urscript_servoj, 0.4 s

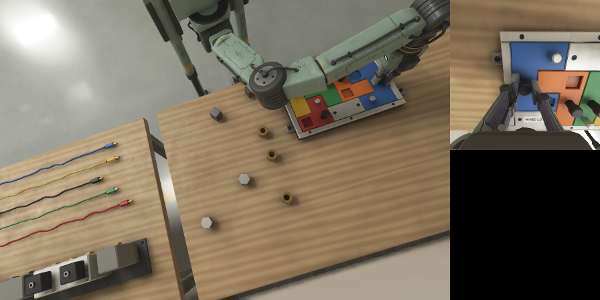R joints -2 106 -77 81 104 -105 93, 622 390 50, 0 0 -100, -11 -99 0, 21. Torso joints 522. Base. Camera 875 -111 769, -33 -3 -94, 38 91 -16
servoj([-0.0377, 1.8436, -1.3441, 1.4142, 1.8155, -1.8321, 1.6213])
rq_move(211)
set_torso([0.522])
set_base([0.000, 0.000, 0.0000])

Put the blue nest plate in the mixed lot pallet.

servoj([-0.0373, 1.8419, -1.3449, 1.4156, 1.8143, -1.8309, 1.6217])
rq_move(157)
